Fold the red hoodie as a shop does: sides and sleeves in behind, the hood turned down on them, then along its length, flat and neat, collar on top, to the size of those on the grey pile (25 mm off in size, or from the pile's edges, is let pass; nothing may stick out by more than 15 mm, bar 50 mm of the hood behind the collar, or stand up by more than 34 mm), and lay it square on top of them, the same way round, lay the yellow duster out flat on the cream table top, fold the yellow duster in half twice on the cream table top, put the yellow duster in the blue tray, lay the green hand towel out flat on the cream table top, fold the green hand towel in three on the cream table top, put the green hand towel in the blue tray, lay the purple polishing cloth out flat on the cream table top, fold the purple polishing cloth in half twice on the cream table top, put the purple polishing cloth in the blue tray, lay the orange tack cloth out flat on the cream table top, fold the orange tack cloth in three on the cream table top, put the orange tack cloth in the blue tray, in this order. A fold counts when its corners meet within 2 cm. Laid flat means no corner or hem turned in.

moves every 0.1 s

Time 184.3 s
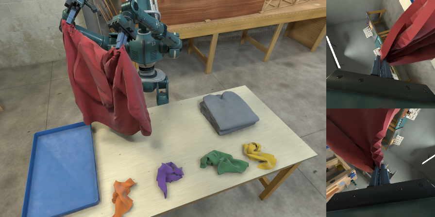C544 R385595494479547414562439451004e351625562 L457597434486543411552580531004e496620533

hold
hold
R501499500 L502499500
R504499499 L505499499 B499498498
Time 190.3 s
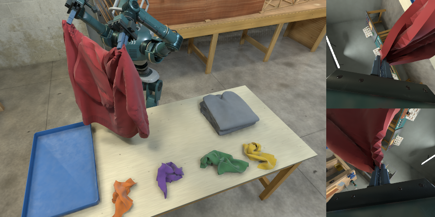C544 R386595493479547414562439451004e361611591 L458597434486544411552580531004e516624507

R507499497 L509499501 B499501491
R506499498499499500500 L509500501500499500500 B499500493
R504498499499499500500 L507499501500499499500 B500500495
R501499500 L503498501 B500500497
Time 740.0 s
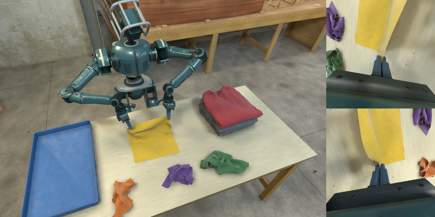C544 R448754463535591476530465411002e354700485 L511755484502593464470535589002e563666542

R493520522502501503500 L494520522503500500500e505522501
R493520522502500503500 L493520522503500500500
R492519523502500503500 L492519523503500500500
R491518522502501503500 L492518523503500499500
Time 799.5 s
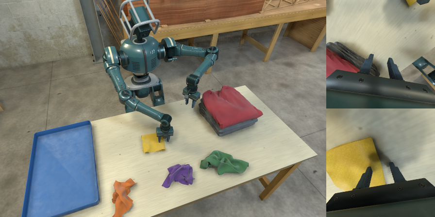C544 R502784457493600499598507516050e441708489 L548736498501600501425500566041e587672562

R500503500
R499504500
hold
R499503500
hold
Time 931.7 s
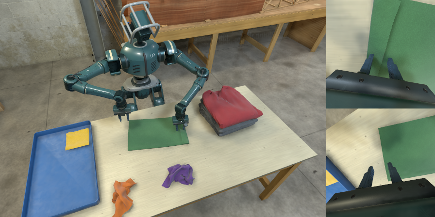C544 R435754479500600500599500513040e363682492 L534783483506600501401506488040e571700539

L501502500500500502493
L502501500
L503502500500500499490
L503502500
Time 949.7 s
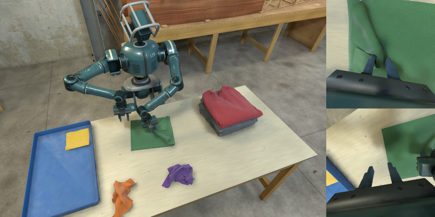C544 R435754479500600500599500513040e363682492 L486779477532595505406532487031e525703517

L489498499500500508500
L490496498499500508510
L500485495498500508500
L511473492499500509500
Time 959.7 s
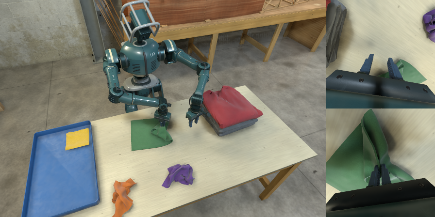C544 R501774485500600500594500467007e430696480 L551746463500600500422500438041e570687536

R504506499
R507512498
R508515497
R507514497500500500521
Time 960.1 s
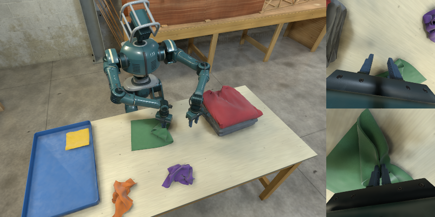C544 R503778484500600500594500467007e432699481 L551746463500600500422500438041e570687536

R506508498
R504502498
R503500499
R503500500
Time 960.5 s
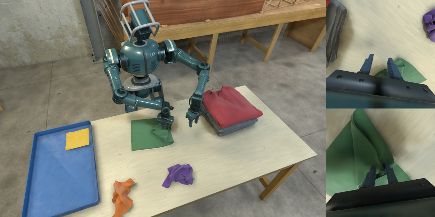C544 R506780483500600500594500467028e435701483 L551746463500600500422500438041e570687536

R503499499
R503499498
hold
hold
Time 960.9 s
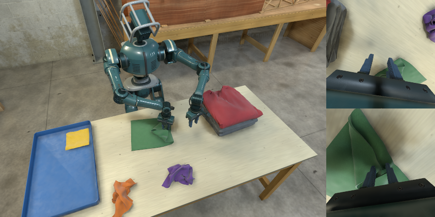C544 R507780483500600500594500467028e436701483 L551746463500600500422500438041e570687536

hold
R499500501500500500472
R498500501
R498500501
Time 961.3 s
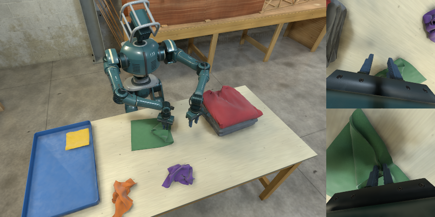C544 R506780483500600500594500467010e435701483 L551746463500600500422500438041e570687536

R498499501
R498499501
R498500501
R498500501
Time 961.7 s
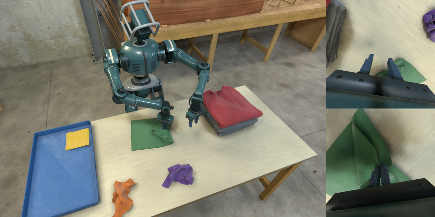C544 R505780483500600500594500467005e434700482 L551746463500600500422500438041e570687536

R498500501501500500500
R498500501
R498500501
R498500501
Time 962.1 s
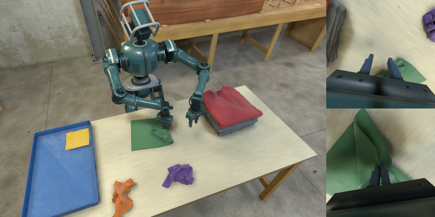C544 R504780484500600501594500467005e433700482 L551746463500600500422500438041e570687536

R498500500
R498500500
hold
hold
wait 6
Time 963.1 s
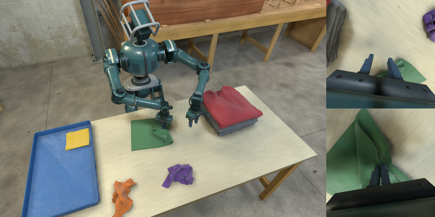C544 R504780484500600501594500467005e433700482 L551746463500600500422500438041e570687536

R497493502
R494485505
R494483505499500500500
R494485504
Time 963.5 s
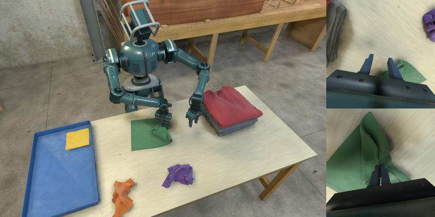C544 R502775485500600500594500467005e430697480 L551746463500600500422500438041e570687536

R497491503
R499497501
hold
hold
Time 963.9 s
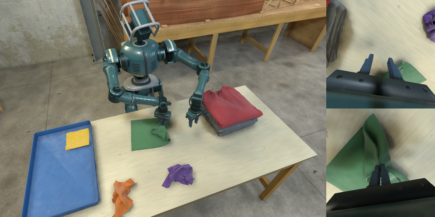C544 R501772486500600500594500467005e429696480 L551746463500600500422500438041e570687536

R502505498
R505511496
R506513496
R506511496500500500514
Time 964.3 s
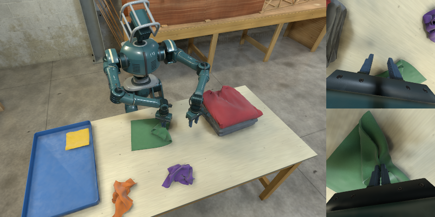C544 R503777485500600500594500467006e431698481 L551746463500600500422500438041e570687536

R504507497500501500512
R503502498
hold
R501499499
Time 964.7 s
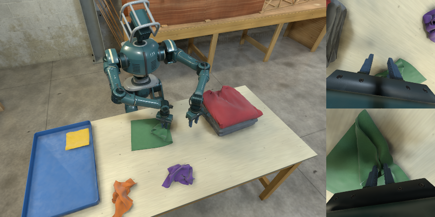C544 R504778484500600500594500466017e433699482 L551746463500600500422500438041e570687536

R501500499
R502500499
hold
hold
hold
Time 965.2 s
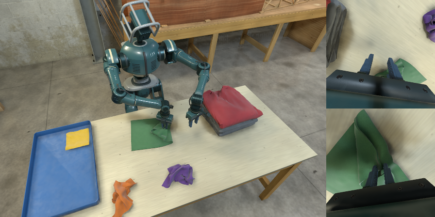C544 R505778484500600500594500466017e433699482 L551746463500600500422500438041e570687536

R499500500500500500491
R499500500500500500491
R499501500500500500493
hold
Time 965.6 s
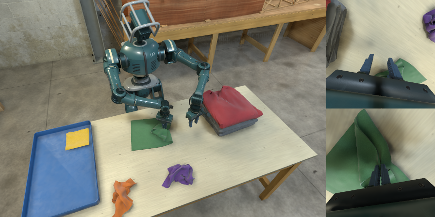C544 R504778484500600500594500466005e433699482 L551746463500600500422500438041e570687536

hold
R499500501
R499500501500499500500
R499500500500499500490
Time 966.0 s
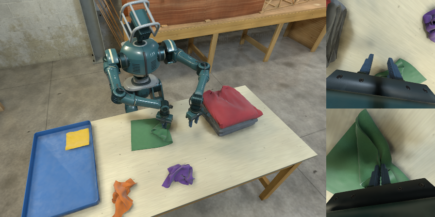C544 R504778484500600500595500467005e433699482 L551746463500600500422500438041e570687536

R499500500
hold
hold
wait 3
R495492504
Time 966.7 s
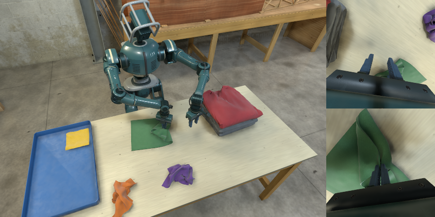C544 R504778484500600500595500467004e433699481 L551746463500600500422500438041e570687536

R490485507
R489482508 L500500500
R490484508
R494491505
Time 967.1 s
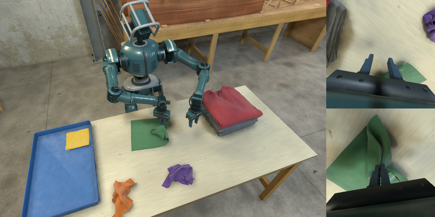C544 R499770487500600500595500467004e428695479 L551746463500600500422500438041e570687536

R497497502
hold
R500500500
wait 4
R501488499
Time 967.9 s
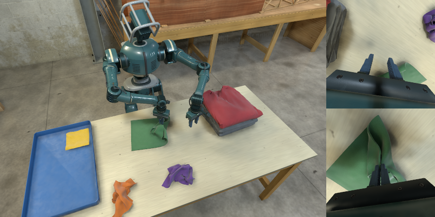C544 R499770488500600500595500467004e427694479 L551746463500600500422500438041e570687536

R501476498
R499471498500501500500
R499472498
R499473498
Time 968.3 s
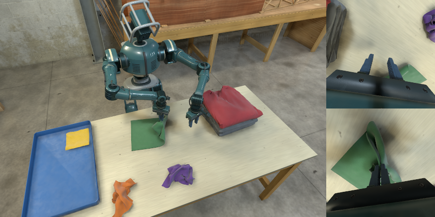C544 R499760487500600500594500467004e425688478 L551746463500600500422500438041e570687536

R499472498
R495471498500500499500
R491470498500500497500
R489470498500500496500
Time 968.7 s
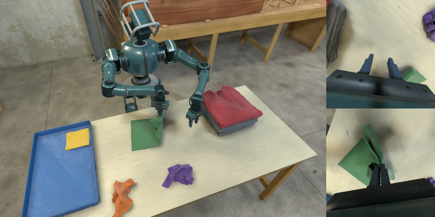C544 R496746486502600500594498467004e421682477 L551746463500600500422500438041e570687536

R489471498501500496500
R490470497501500497500
R489471497501500497500
R487472498501500496500
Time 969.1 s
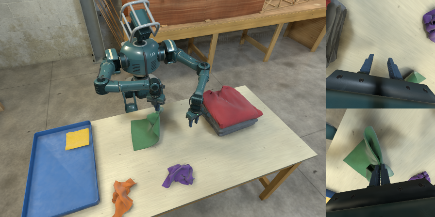C544 R492732485508600501594493467004e412676477 L551746463500600500422500438041e570687536

R485472497501500495500e474487502
R483472497501500494500
R485474497500500495500
R491484498500500497500
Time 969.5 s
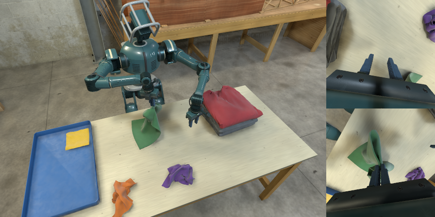C544 R485720483516599502593485467004e401672478 L551746463500600500422500438041e570687536

hold
hold
R500501500
hold
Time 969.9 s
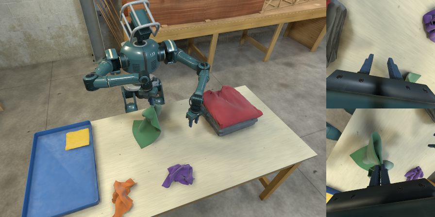C544 R484719483517599502593485467004e400671478 L551746463500600500422500438041e570687536

hold
hold
hold
hold
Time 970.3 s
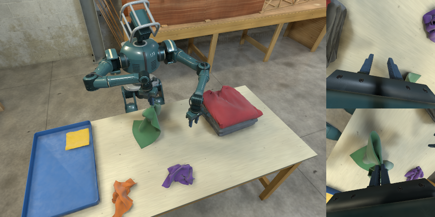C544 R484719483517599502593485467004e400671478 L551746463500600500422500438041e570687536

hold
hold
hold
hold
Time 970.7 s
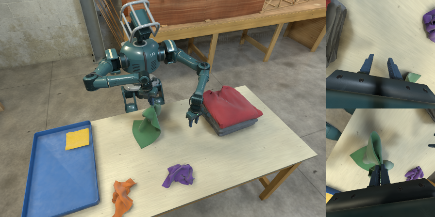C544 R484719483517599502593485467004e400671478 L551746463500600500422500438041e570687536

hold
hold
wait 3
L500499500
L500497501499506502500
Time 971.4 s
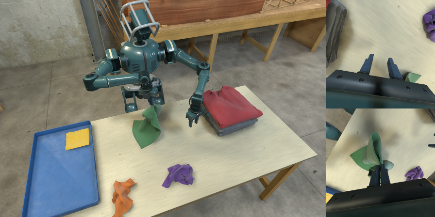C544 R484719483517599502593485467004e400671478 L551746463500600500422500438041e570687536

L499494501498512505500
L499493502498514507500
L499492502498515507500
L499492501497515506500
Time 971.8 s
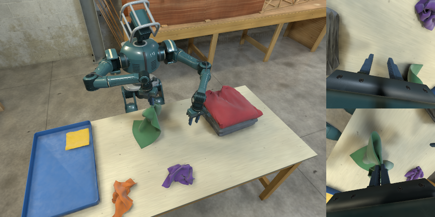C544 R484719483517599502593485467004e400671478 L551743464491600498411491455041e573688539

L499493501497515506500
L498493502498515507500
L499492503498514507500
L499492503497514506500
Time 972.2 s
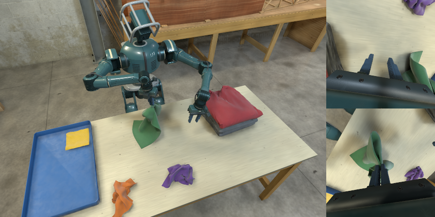C544 R484719483517599502593485467004e400671478 L550740465480598497405480477041e574688541

L499492503497515506500
L499492503498515506500
L499492502498514507500
L497493502495513507500
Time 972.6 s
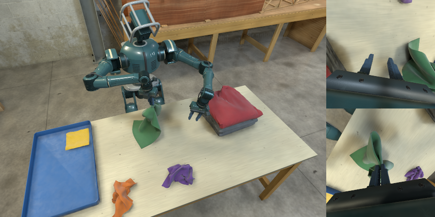C544 R484719483517599502593485467004e400671478 L550736466470595498405470500041e575688542

L495494502493512507500
L494494502493512508500
L493494503493511508500
L492494503492511508500
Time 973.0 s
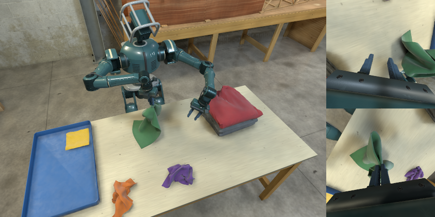C544 R484719483517599502593485467004e400671478 L547734467459591494410461521041e578690545

L493493503492511508500
L493493503493512508500
L494494503493512508500
L494494503493512508500
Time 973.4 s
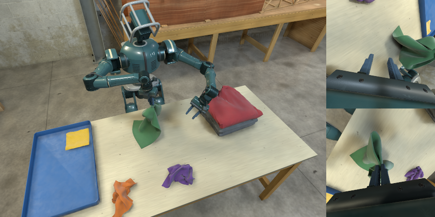C544 R484719483517599502593485467004e400671478 L544731468447584492421454542041e579693547

L494494504493511508500
L493494504493511508500
L494493504492512508500
L494493503492512508500
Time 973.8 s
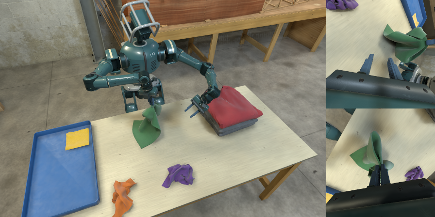C544 R484719483517599502593485467004e400671478 L541728470436576493436452560041e579696548

L494494503493511508500
L492495503491509509500
L490496503489507509500
L490496503487507509500
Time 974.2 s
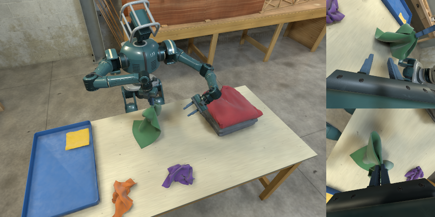C544 R484719483517599502593485467004e400671478 L538725471426567493452455575041e580699550

L490496503487507509500
L490496503488507509500
L490496503488507509500
L490495504487507509500
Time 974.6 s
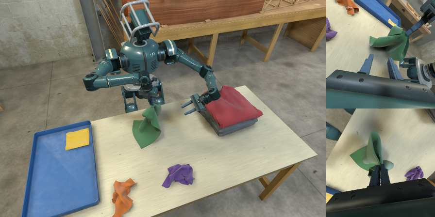C544 R484719483517599502593485467004e400671478 L533723472417554490467466588041e580704553

L490495504487506509500
L490495504488507509500
L491496504488507509500
L491496504488507509500
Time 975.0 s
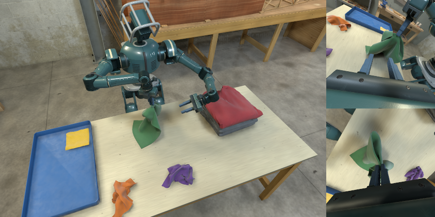C544 R484719483517599502593485467004e400671478 L529721474409540489480480596041e580710555

L491496504487507509500
L491496504487507509500
L491497504489506508500
L495498503493504505500
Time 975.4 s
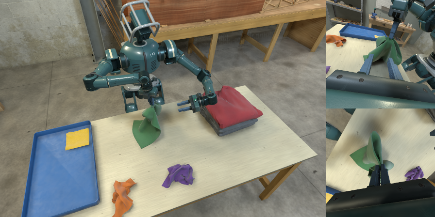C544 R484719483517599502593485467004e400671478 L525720476404528492491496599041e577715555

L498499501
hold
hold
L507499504505498496500
